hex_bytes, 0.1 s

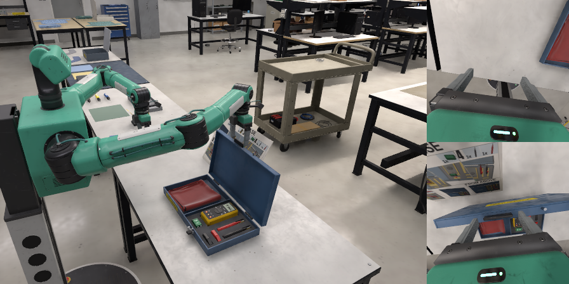R 124 636 1255, 0 100 0, 51 0 -86, 92. L -336 719 1443, -1 100 -1, 50 0 -87, 110. Base. Camera 942, 1 46 89, 100 -2 0

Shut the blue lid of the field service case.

8047FF82680580B8002A5800800800800800800000800800800
